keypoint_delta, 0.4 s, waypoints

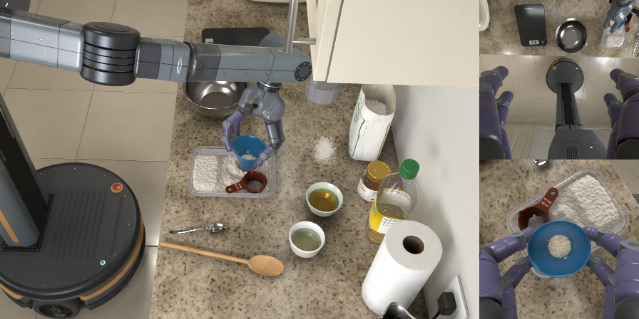R 48 1105 883, -24 89 -39, -86 0 52, 69, tips 22 -44 175, 22 43 176, -22 39 176, -22 -39 176. L -111 646 1189, 0 100 0, -2 0 -100, 151, tips 22 88 176, 22 -88 176, -22 -88 176, -22 88 176. Camera 2087, 2 79 61, 100 -2 0

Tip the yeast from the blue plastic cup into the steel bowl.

R500479500486500508512500493t500506500i500490498m500490498r500510498 L500500500
